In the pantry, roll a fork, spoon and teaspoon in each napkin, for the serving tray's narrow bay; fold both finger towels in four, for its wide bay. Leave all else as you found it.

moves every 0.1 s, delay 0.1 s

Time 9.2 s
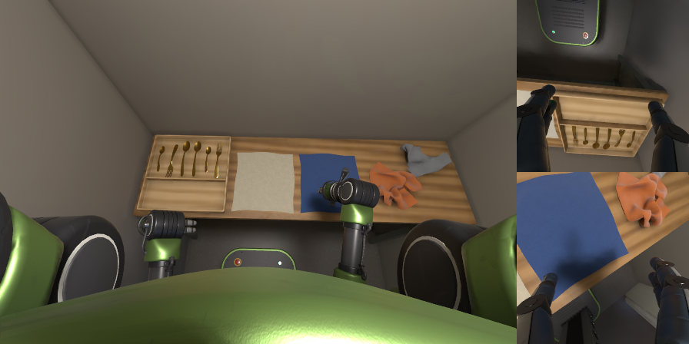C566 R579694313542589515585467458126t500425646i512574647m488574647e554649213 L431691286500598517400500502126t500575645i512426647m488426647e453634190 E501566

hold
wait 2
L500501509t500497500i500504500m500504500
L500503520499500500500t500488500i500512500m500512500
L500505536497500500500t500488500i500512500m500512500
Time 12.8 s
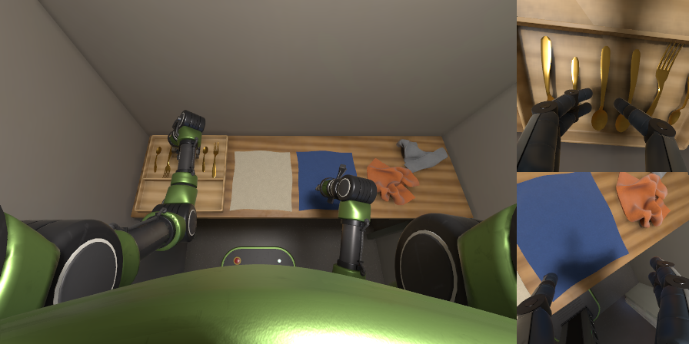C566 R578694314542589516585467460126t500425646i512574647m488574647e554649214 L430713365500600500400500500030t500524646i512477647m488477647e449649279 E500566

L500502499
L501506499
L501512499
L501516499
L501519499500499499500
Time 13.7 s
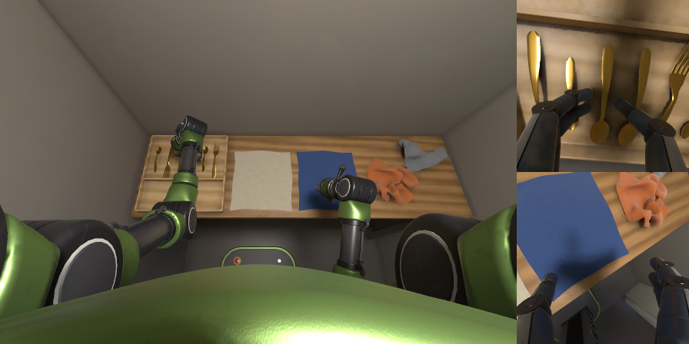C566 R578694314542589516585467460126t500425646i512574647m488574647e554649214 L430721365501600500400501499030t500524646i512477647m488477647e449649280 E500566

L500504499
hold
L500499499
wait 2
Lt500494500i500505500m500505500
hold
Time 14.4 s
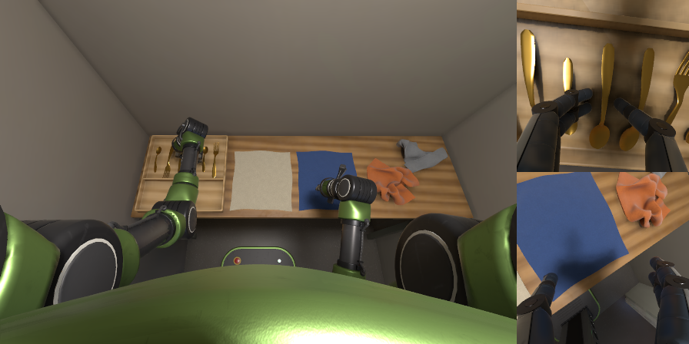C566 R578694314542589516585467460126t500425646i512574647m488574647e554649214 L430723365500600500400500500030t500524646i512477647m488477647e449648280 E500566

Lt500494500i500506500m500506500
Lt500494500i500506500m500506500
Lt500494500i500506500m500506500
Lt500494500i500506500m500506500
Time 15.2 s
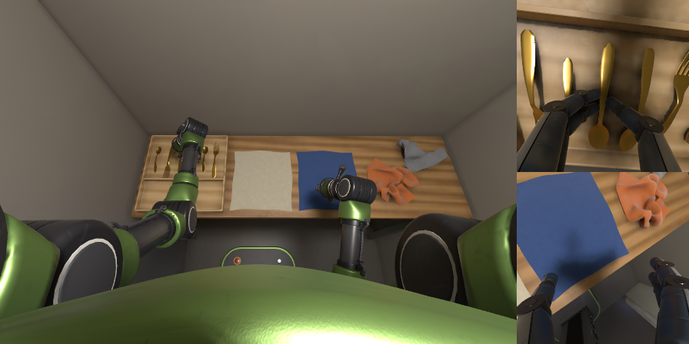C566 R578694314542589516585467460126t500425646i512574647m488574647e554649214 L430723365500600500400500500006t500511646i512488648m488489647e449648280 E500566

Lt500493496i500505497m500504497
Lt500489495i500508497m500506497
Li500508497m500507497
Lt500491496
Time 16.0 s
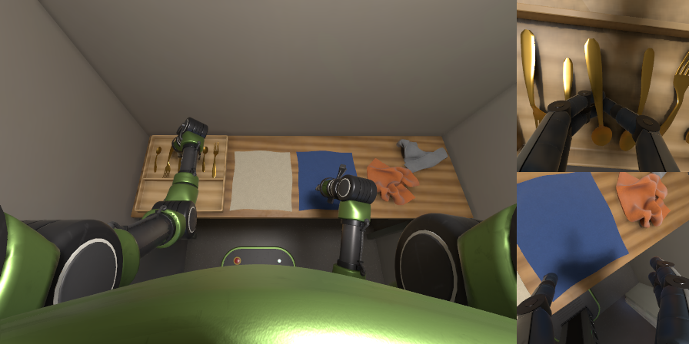C566 R578694314542589516585467460126t500425646i512574647m488574647e554649214 L430723365500600500400500500000t500504643i512494645m488495645e449648280 E500566

hold
Lt500499499i500501499m500501499
Lt500506501i500495500m500495500
Lt500514502i500488501m500488501
Lt500516503i500486502m500486502
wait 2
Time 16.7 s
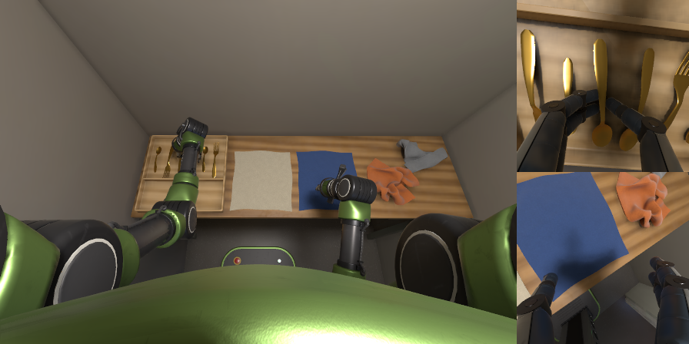C566 R578694314542589516585467460126t500425646i512574647m488574647e554649214 L430723365500600500400500500012t500515645i512486646m488486646e449648280 E500566

hold
Lt500501500i500499500m500499500
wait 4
L500498500500498500500
L499498501500495500500
L499497501500494500500
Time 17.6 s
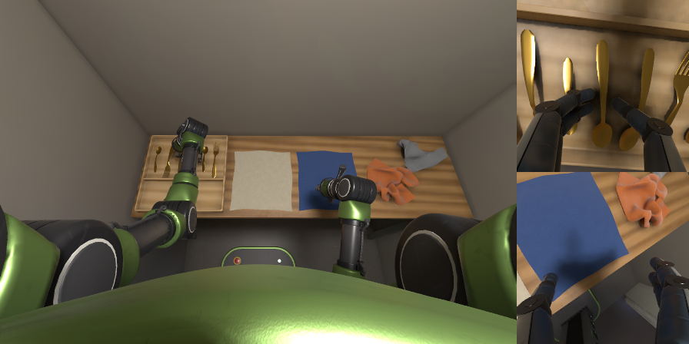C566 R578694314542589516585467460126t500425646i512574647m488574647e554649214 L430723365500600500400500499024t500521646i512480647m488480647e449648280 E500566

L499497501500493500500
hold
hold
hold
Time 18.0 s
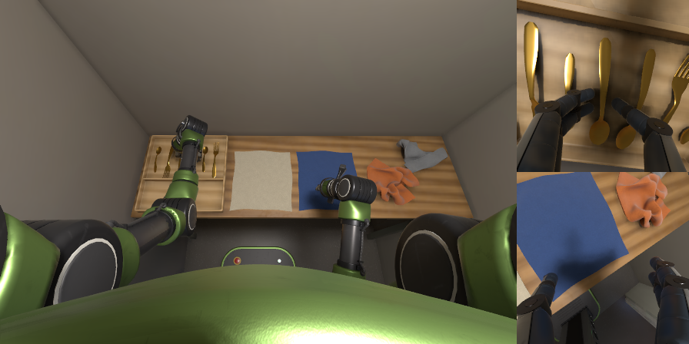C566 R578694314542589516585467460126t500425646i512574647m488574647e554649214 L430722366500600500400500493024t500521646i512480647m488480647e449648282 E500566

hold
Lt500494500i500506500m500505500
hold
Lm500505500
Lt500495500i500506500m500506500
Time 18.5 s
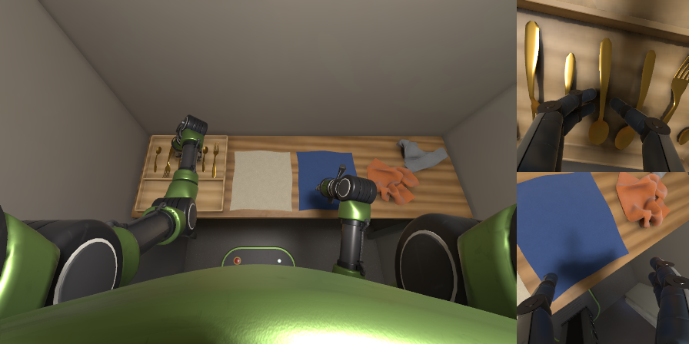C566 R578694314542589516585467460126t500425646i512574647m488574647e554649214 L430722365500600500400500492017t500517646i512484647m488483647e449648282 E500566

Lt500497499i500502499m500502499
Lt500494498i500505499m500504499
Lt500498499i500502499m500502499
Lt500496499i500504499m500504499
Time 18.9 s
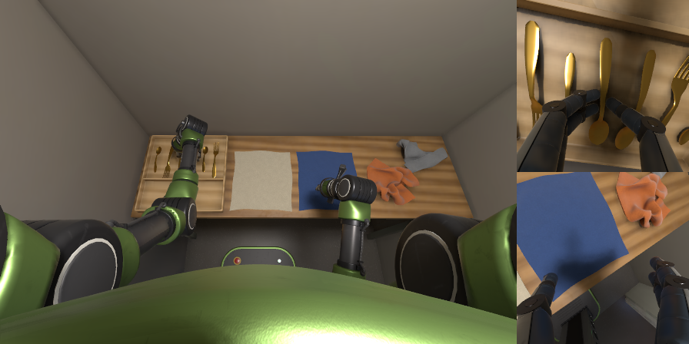C566 R578694314542589516585467460126t500425646i512574647m488574647e554649214 L430722365500600500400500492006t500511645i512488646m488488646e449648282 E500566

Lt500495498i500505498m500504498
Lm500504499
hold
hold
Lt500498499i500503499m500501499
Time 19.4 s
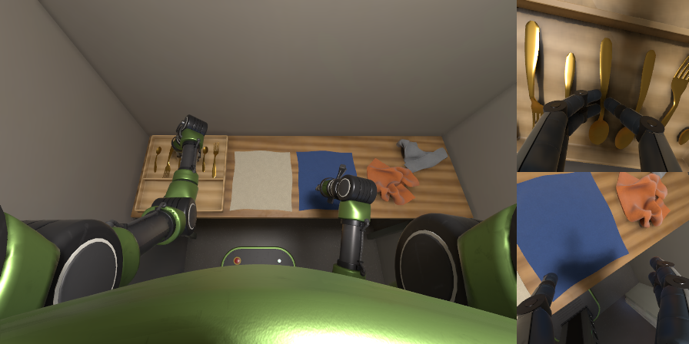C566 R578694314542589516585467460126t500425646i512574647m488574647e554649214 L430722365500600500400500492003t500510644i512490646m488490646e449648282 E500566

hold
hold
Lt500498500
Lm500501500
hold
hold
Lm500502500
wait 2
L500496500
L500492500t500497499i500504499
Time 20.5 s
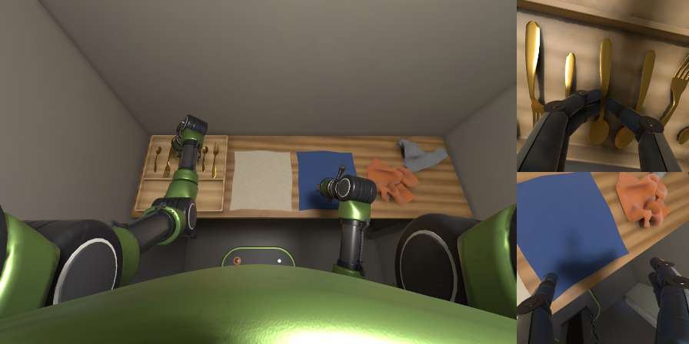C566 R578694314542589516585467460126t500425646i512574647m488574647e554649214 L430722366500600500400500492003t500510644i512490646m488491646e449648283 E500566

L500488500
L500486500m500502499
L500489499t500504502i500497501m500498501
L500500499
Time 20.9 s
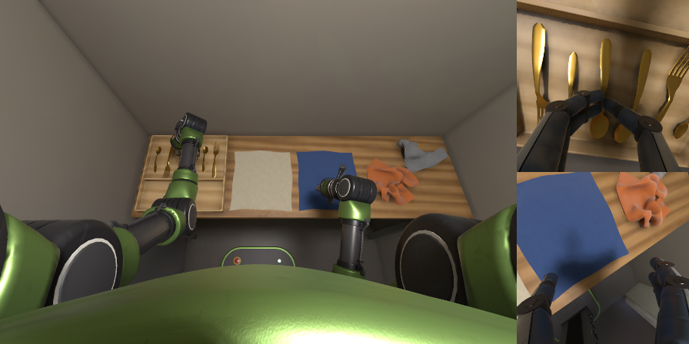C566 R578694314542589516585467460126t500425646i512574647m488574647e554649214 L430719366500600500400500492000t500507644i512493645m488492645e449648282 E500566

hold
Li500498501
hold
hold
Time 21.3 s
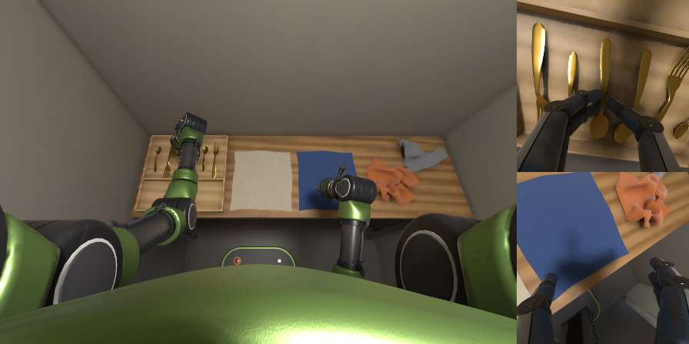C566 R578694314542589516585467460126t500425646i512574647m488574647e554649214 L430719366500600500400500492004t500511646i512490646m488490646e449648282 E500566

L500500497500499500500t500502500i500498500m500498500
L500500494t500510500i500491500m500490500
L500501491500497500500i500491500
L499502488500496500500
L499503487501495500500
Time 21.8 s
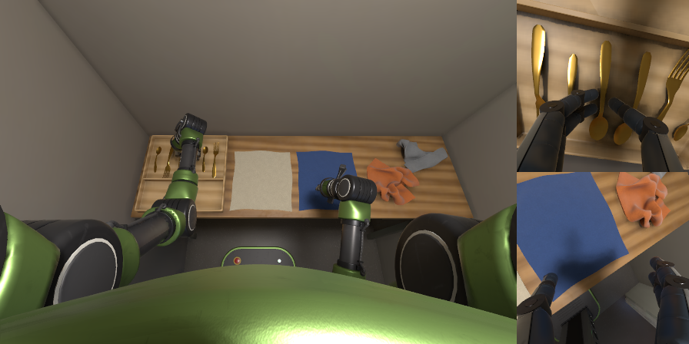C566 R578694314542589516585467460126t500425646i512574647m488574647e554649214 L430720365500600500400500491018t500518646i512484646m488484646e449648281 E500566

L500505487501495500500
L500508489500496500500
L501510491500496500500
L501509494
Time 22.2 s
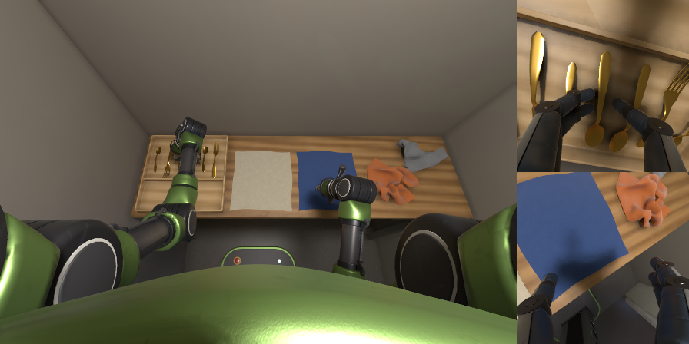C566 R578694314542589516585467460126t500425646i512574647m488574647e554649214 L430721361500600501401500486024t500521646i512480647m488480646e449649278 E500566

L500507495500498500500
L500504497
L500502498500499500500
hold
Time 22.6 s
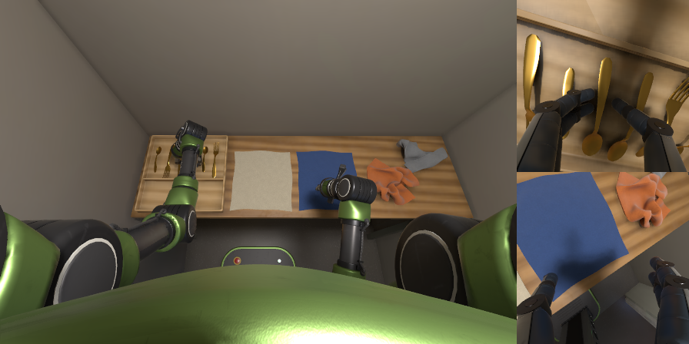C566 R578694314542589516585467460126t500425646i512574647m488574647e554649214 L430724359500600500401500483024t500521646i512480647m488480646e449649278 E500566

hold
hold
Lt500495500i500505500m500504500
hold
Lt500495500i500505500m500504500
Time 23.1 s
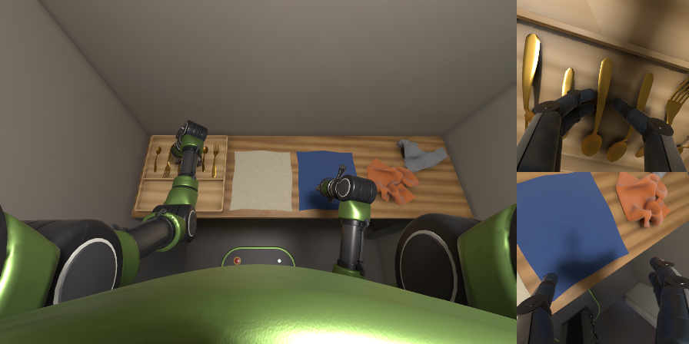C566 R578694314542589516585467460126t500425646i512574647m488574647e554649214 L430724360500600500402500483023t500521646i512481647m488481646e449649278 E500566

Lt500495500i500505500m500505500
Lt500495500i500504500
Lt500498500i500501500m500501500
Lt500495498i500504499m500503499
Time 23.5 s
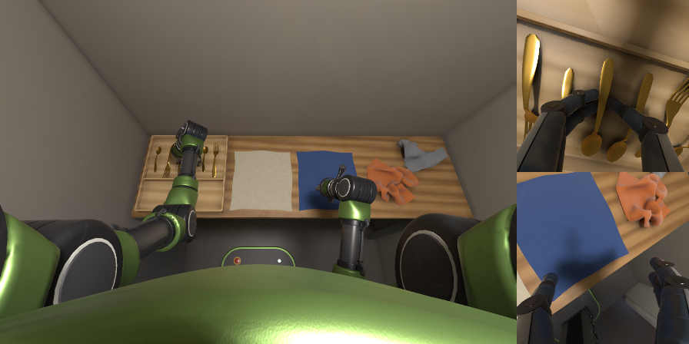C566 R578694314542589516585467460126t500425646i512574647m488574647e554649214 L430724360500600500402500482012t500515646i512487647m488486646e449649278 E500566

Lt500493497i500506498m500505498
hold
hold
hold
